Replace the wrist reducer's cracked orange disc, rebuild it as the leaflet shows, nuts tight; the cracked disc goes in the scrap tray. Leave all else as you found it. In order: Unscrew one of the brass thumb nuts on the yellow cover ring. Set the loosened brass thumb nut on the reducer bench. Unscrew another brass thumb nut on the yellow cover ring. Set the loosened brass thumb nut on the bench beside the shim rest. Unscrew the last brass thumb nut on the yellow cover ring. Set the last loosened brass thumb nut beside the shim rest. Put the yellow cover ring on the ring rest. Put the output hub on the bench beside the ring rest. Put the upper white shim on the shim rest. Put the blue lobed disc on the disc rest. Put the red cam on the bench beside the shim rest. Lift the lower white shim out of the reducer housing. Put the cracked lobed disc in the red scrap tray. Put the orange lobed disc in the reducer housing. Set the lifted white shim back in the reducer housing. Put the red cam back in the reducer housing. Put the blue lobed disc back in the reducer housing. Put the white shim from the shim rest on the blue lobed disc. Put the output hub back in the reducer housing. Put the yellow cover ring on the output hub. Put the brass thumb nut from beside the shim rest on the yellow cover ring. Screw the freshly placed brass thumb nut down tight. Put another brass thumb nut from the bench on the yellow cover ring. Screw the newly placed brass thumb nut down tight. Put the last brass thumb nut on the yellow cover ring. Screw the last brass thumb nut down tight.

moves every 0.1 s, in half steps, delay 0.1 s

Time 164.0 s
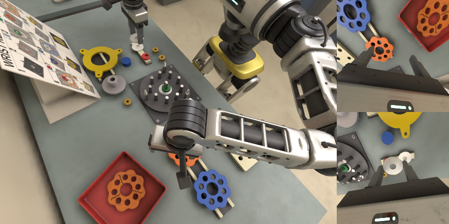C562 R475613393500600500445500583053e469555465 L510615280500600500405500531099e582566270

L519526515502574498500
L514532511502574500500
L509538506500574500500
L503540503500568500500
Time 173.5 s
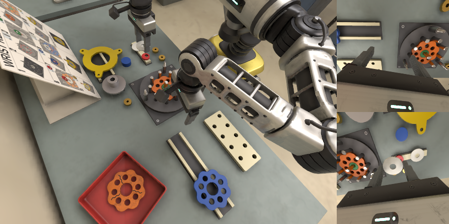C562 R485613378500600500445500583053e466554447 L520613309499600501462499593099e580565270

R556500418 L553500412498490498500
R554500418 L553498412500490500500
R554500418 L553500412500492500500
R553502420 L551502411498492500500
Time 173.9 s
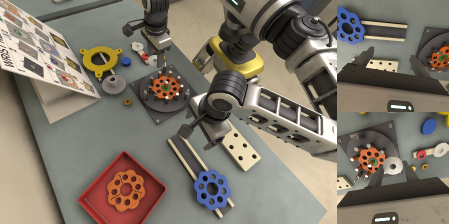C562 R497613360500600500445500583053e468553425 L531613290500600501456499590099e601565270

R547512431 L551500411498490500500
R535526446 L553500414500490500500
R522532468 L552506415500490500500
R509530486 L550518417498490500500
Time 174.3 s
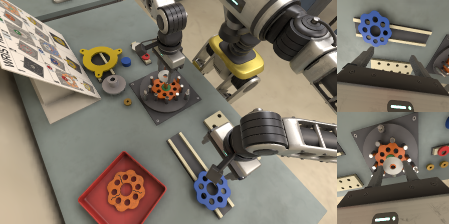C562 R505618348500600500445500583053e473556411 L543614270500600501449499586099e615565274

R501522496 L537534435498490500500
L521552464500492500500
L510554484500494500500
L505542495
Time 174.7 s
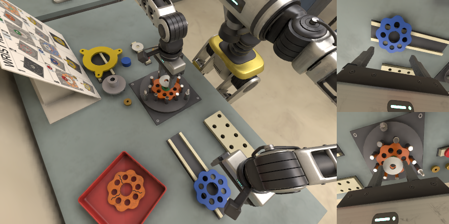C562 R505621347500600500445500583053e473557411 L549624260500600501444499583099e619565276

L500524500498496500500
hold
L500500502500500500500
L500500500
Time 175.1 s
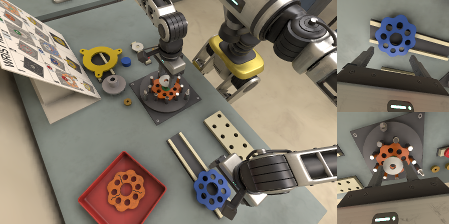C562 R505621347500600500445500583053e473557411 L549627260500600500443500582099e619565276

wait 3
R500502500
R502506500
R502510502
R500512502
